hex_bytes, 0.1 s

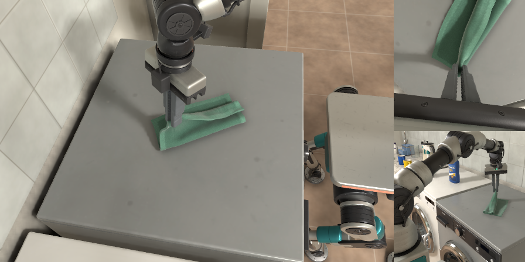R -86 582 440, -13 99 -4, 67 6 -74, 9. Camera 1516, -5 82 57, 100 6 0

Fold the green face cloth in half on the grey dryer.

7F578C81D8167DF865F2D
